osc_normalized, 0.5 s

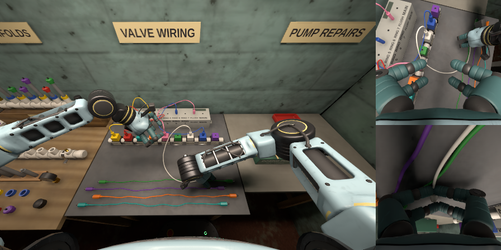R 346 -79 0, 26 -34 -90, 79 62 -1, 0, tips 18 -14 106, 19 0 106, -19 5 110, -19 -4 110. L 438 112 189, 15 -57 -81, -97 -26 0, 37, tips 19 27 111, 19 -27 111, -19 -27 111, -19 27 111. Base. Head 0 49. Camera 130 0 591, 66 0 -75, 0 -100 0

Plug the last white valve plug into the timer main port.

[0.000, -0.003, 0.130, 0.004, 0.016, 0.010, 0.99, 0.000, 0.000, 0.000, 0.000, 0.000, 0.000, 0.000, -0.004, 0.006, 0.000, 0.000, 0.000, 0.009, -0.058, 0.023, -0.110, -0.027, 0.000, 0.32, 0.000, 0.006, 0.005, 0.000, -0.008, -0.001, 0.000, 0.000, 0.000, 0.000, 0.000, 0.000, 0.000, 0.000, 0.000, 0.000, 0.000]
